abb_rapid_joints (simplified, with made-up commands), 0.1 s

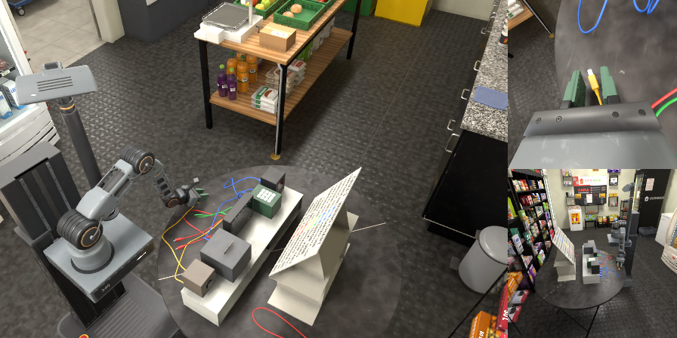R joints -92 63 104 -159 48 -6, 90 561 37, 24 83 -50, 96 -27 1, 27. Torso joints 520. Base. Camera 1055 -322 1535, -42 56 -72, 79 61 1
MoveAbsJ [-92.1,63.4,103.9,-158.9,48.3,-5.6], v10, fine, tool0;
g_MoveTo 27.2;
Set_torso [519.6];
Set_base [0.0,0.0,0.0];

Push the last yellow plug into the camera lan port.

MoveAbsJ [-92.1,64.9,102.9,-159.0,48.7,-5.3], v60, fine, tool0;
g_MoveTo 30.2;
Set_base [-0.1,0.0,0.0];
